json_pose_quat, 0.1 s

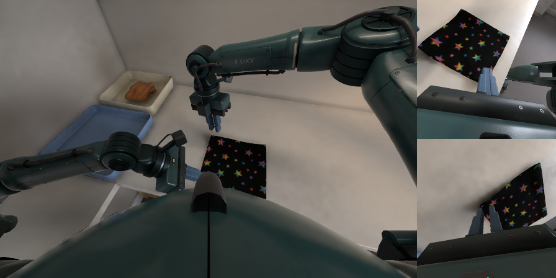R 462 -21 866, -11 -18 -98, -50 -84 21, 14. L 290 18 851, 6 -72 -69, -100 -9 1, 0. Base. Head 0 52. Camera 105 0 1252, 62 0 -78, 0 -100 0
{"right": {"position": [0.462, -0.021, 0.866], "rotation": [0.101, 0.958, -0.266, -0.031], "gripper": 0.014}, "left": {"position": [0.290, 0.018, 0.851], "rotation": [0.269, 0.678, -0.620, 0.289], "gripper": 0.000}, "base": [0.000, 0.000, 0.000], "head": [0.001, 0.900]}

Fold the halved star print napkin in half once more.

{"right": {"position": [0.461, -0.023, 0.853], "rotation": [0.072, 0.966, -0.246, -0.019]}, "left": {"position": [0.290, 0.017, 0.844], "rotation": [0.243, 0.692, -0.624, 0.269]}, "head": [0.003, 0.898]}
